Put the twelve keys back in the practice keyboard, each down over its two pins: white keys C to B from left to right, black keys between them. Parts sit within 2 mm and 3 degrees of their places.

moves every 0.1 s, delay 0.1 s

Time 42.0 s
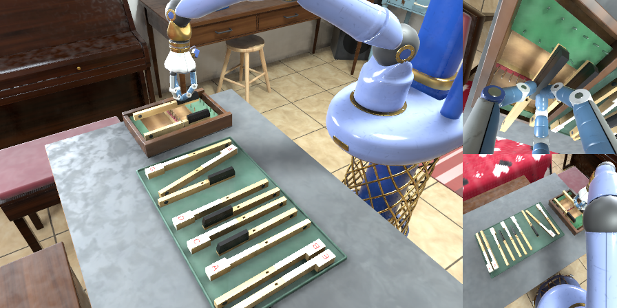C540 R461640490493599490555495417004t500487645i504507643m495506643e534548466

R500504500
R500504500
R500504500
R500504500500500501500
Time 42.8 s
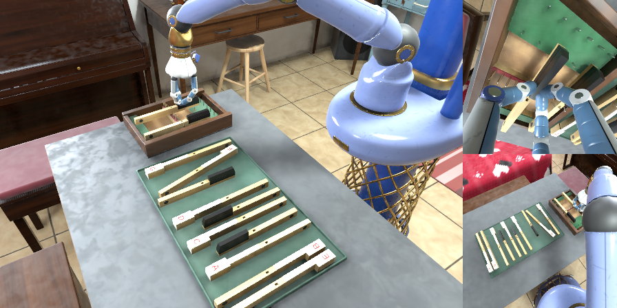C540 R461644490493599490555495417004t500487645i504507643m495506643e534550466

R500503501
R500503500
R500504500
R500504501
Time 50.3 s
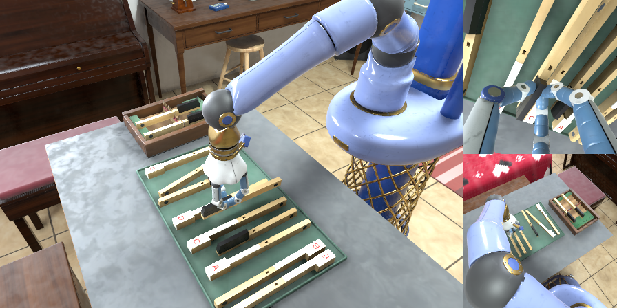C540 R496643387503600502549500413004t500486645i505507643m495507644e564546411

R500466500
R500474501501500498500
R501484500
R500493500
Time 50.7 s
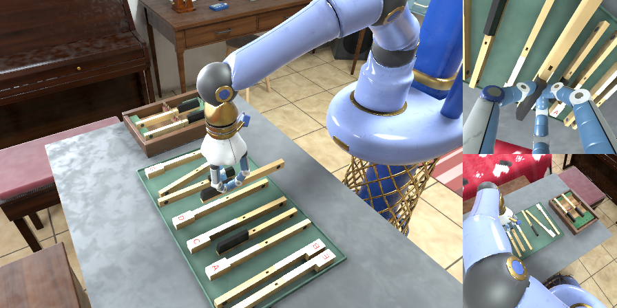C540 R497632387506600503549500413004t500486645i505507643m495507644e565543413

hold
hold
hold
R498500505500504499500
R495500511499509499500
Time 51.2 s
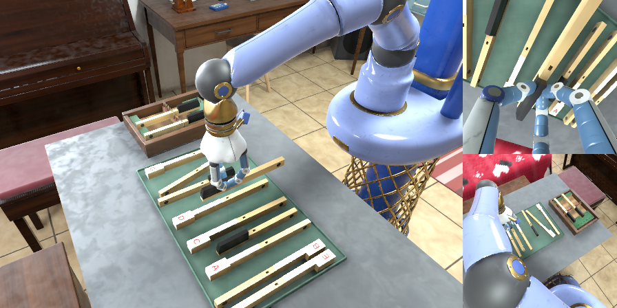C540 R497631387506600503549500413004t500486645i505507643m495507644e564543414

R490500522498517498500
R487499532497526497500e491497510
R484499541497533498500
R482498546498536498500
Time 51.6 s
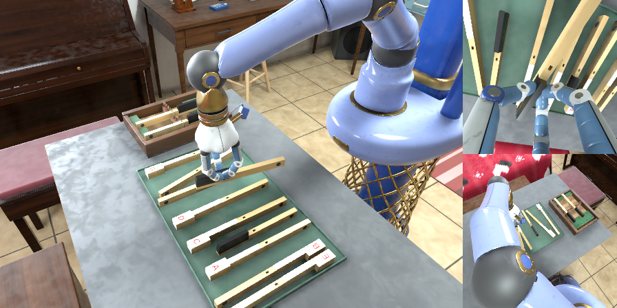C540 R492631398509600497519496402004t500486645i505507643m495507644e561541418

R481499549498537499500
R481500549499538500500
R482500548500538500500e490501511
R481500548500538500500e489504510
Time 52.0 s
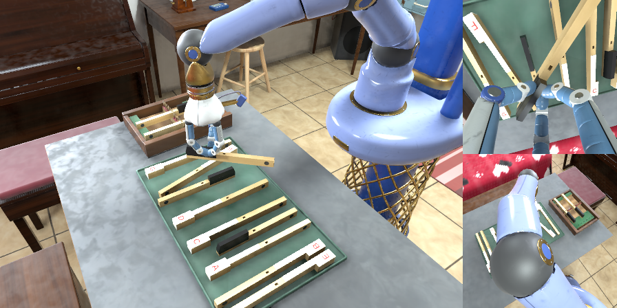C540 R484631420506599490462493408004t500486645i505507643m495507644e556540425

R482500547500537500500e488504510
R483500547500538500500
R482500547500538500500
R481500547501538500500
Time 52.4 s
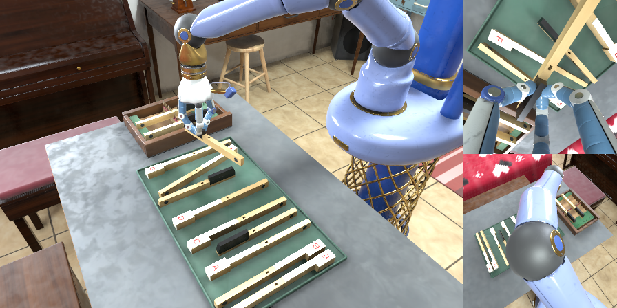C540 R476631441500599488417493444004t500486645i505507643m495507644e550542430

R481500547501538500500
R481500547500537500500e483512514
R482500548500537500500e482514514
R482500547500538501500e483514515
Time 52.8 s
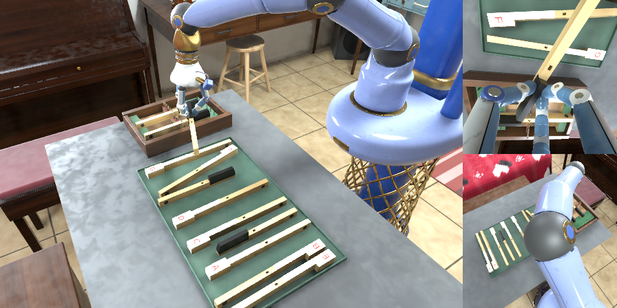C540 R468632462495599490400494498004t500486645i505507643m495507644e542547437

R482499547500538501500e483515518
R482499546500538501500e482517520
R481500545500537501500e482518522
R482500544500536501500e483518524
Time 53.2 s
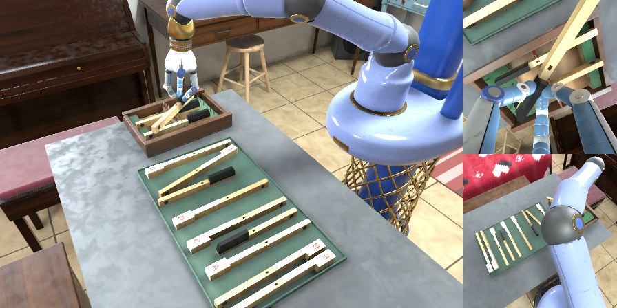C540 R460632483490599495416494554004t500486645i505507643m495507644e534555446

R484502539500530501500
R487504534500523501500
R490508525500513501500
R493511517500506501500
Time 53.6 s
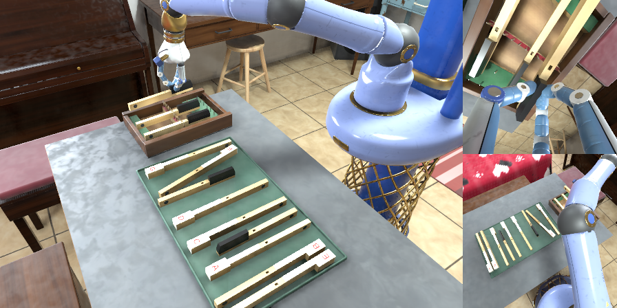C540 R454633499489599500445494583004t500486645i505507643m495507644e529562457

R496510510
R499506505
R500503502
hold
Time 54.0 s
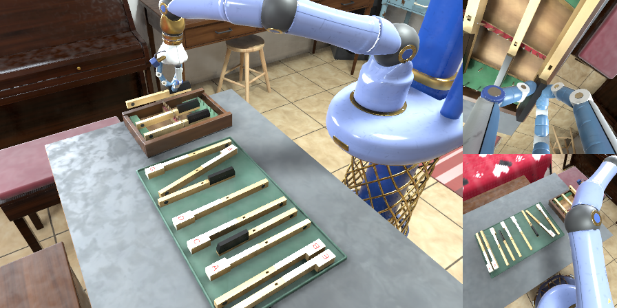C540 R453637503488599500447494585004t500486645i505507643m495507644e528564459

hold
hold
R500500499
R500502499500501499500
R501504499501501499500
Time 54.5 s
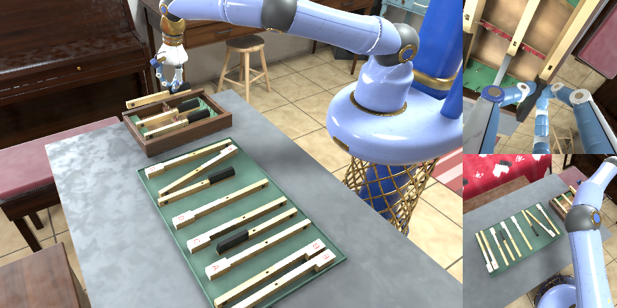C540 R453637503489599500447494585004t500486645i505507643m495507644e528565459

R500504500
R500504500
R500505500
R500505500
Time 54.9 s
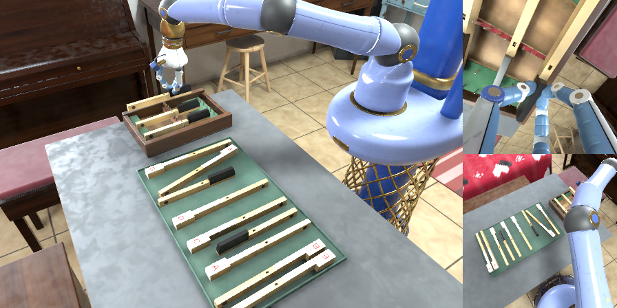C540 R453640503489599501448493585004t500486645i505507643m495507644e528566459

R500505500
R501505500
R501504500
R500504500
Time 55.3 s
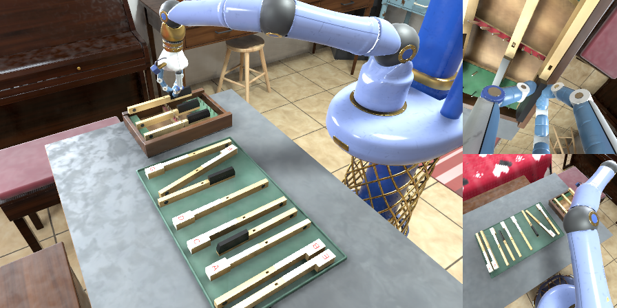C540 R453642503489599501448493585004t500486645i505507643m495507644e527566459

R500504500
R500504500
R501503500
R500503500
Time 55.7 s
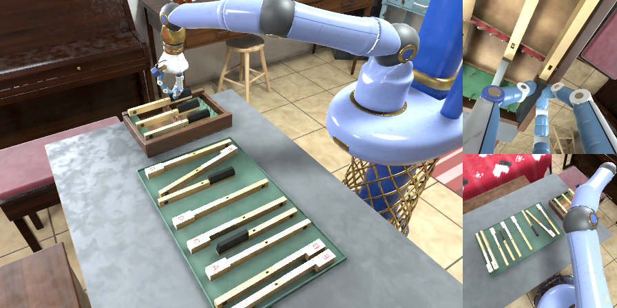C540 R453644503489599501448493585004t500486645i505507643m495507644e527567459

R500503500
R500504501
R500504500
R500503500
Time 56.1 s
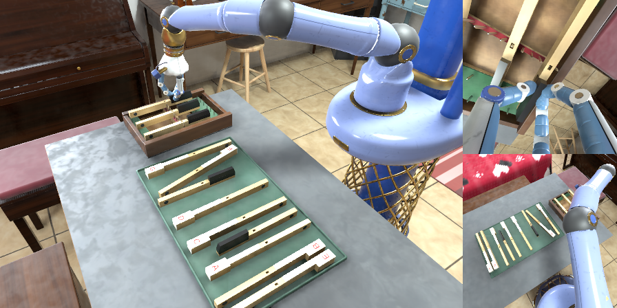C540 R453646503489599501448493585004t500486645i505507643m495507644e527568459

R500503500
R500502500499500501500
R500501500
hold
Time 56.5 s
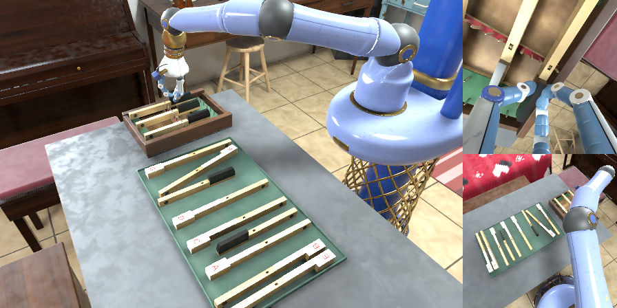C540 R453647503488599500448494585004t500486645i505507643m495507644e527568459

hold
Rt500516492i483488487m518487486
Rt500499500i499500500m501500500
Ri501500500m499500500
Rt500499500i501501500m499501500
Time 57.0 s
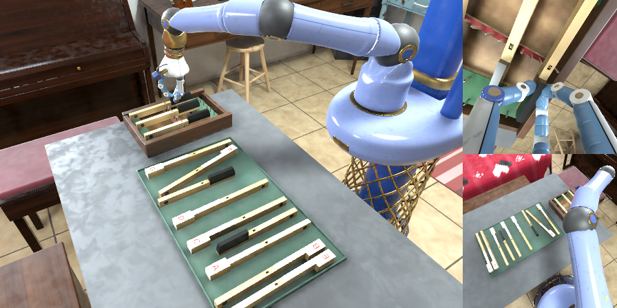C540 R453647503488599500448494585007t500484646i506507644m494507645e527568459

Rt500499499i501501499m499501499
Rt500498499i501501499m499501499
Rt500494500i507503501m491503500
R500500500500500499500t500493501i509503502m490503501
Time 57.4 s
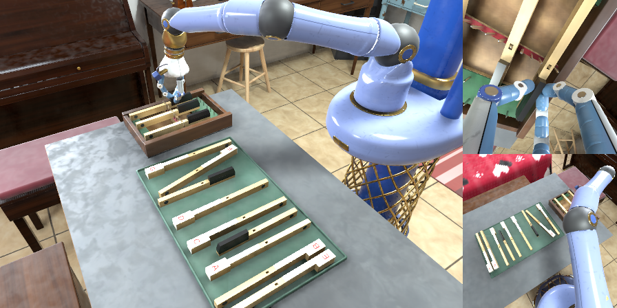C540 R453647503488599500448494585011t500482645i508509644m492509645e527568459

Rt500496501i509502502m491502501
Rt500500501i506501502m494501502
R501496499t500500501i504501501m496501501e500502496
R501490499i503501501e502497496
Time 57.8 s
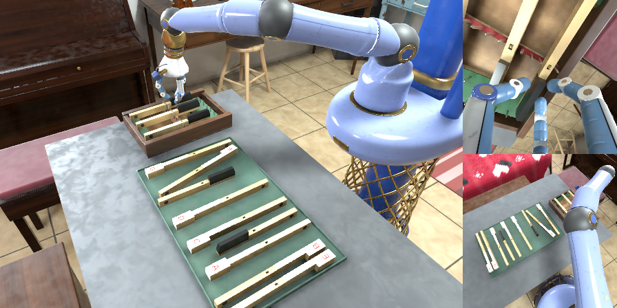C540 R453647503489599500448494585027t500477646i517511646m482511646e527569459

R505484492e506488489
R513479479e511481475
R520482463i501500500
R526492452
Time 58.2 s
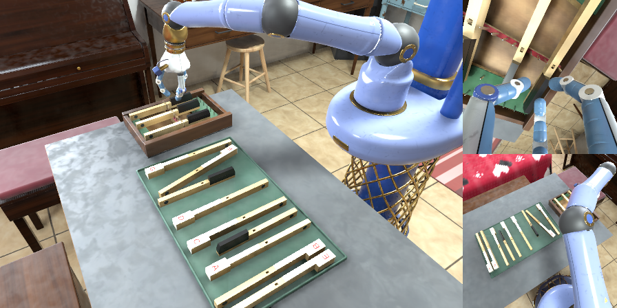C540 R457639496489599500448494585030t500477647i519512647m480512647e531561448

R529500446
R530502444500500498500e528486454
R531502444500501497500e529490457
R532502444500501497500e532491460
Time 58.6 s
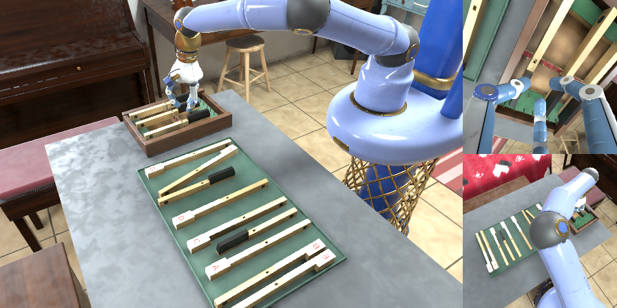C540 R469639473489599500448494585030t500477647i520512647m480512647e543554428

R532502443500501497500
R532502443500501497500
R531502443500501497500e534496470
R531502444500500497500e534499472
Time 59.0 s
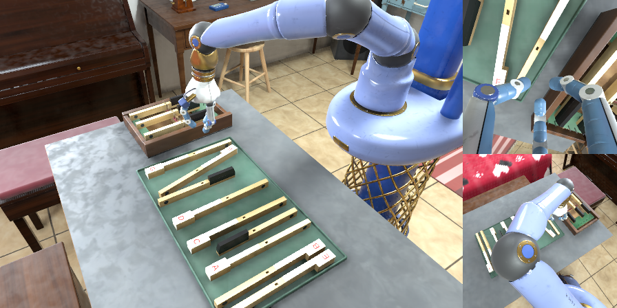C540 R482640448492600500449496586030t500477647i520512647m480512647e558550413

R531502443499500497500e534499476
R530502443499501497500e533500479
R530502443500501497500e533501481
R530503443e532502483
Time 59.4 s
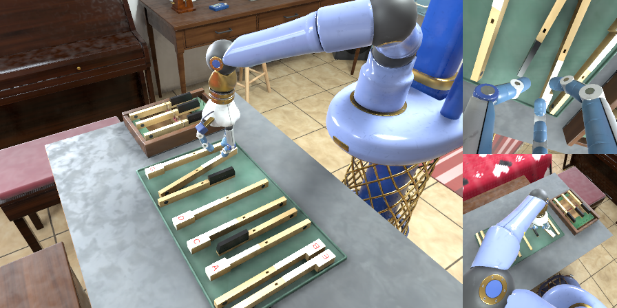C540 R495641422496600500450498586030t500477647i520512647m480512647e574550403

R529507446499500498500e530506484
R527513450499501497500
R523517457
R518518467
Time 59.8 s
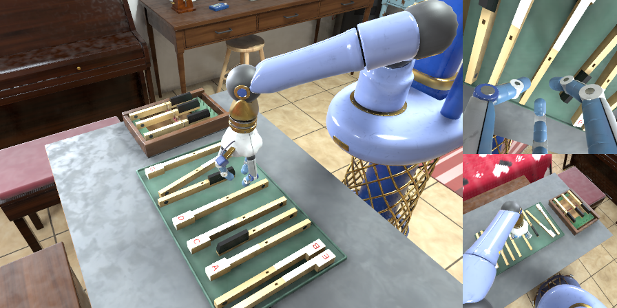C540 R507645399499600500450500587030t500477647i520512647m480512647e585554396

R513515477
R508510485
R504505493
R501502498
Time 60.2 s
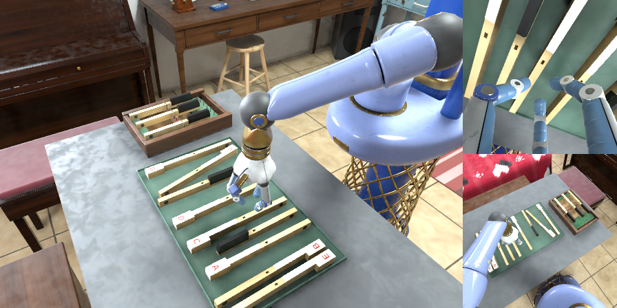C540 R512651390499600500450500587030t500477647i520512647m480512647e587556394

hold
hold
hold
R500505500
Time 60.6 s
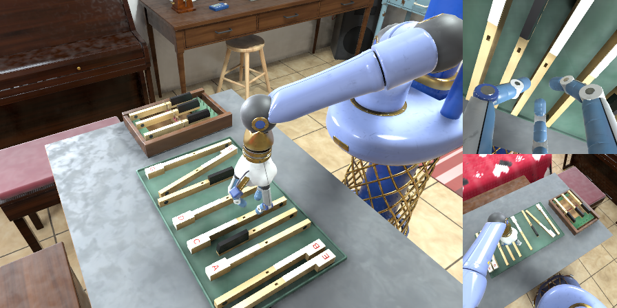C540 R512651389499600500450500587030t500477647i520512647m480512647e587557394

R499511499500500499500e497509497
R499513499e497511496
R499513499
R500511500
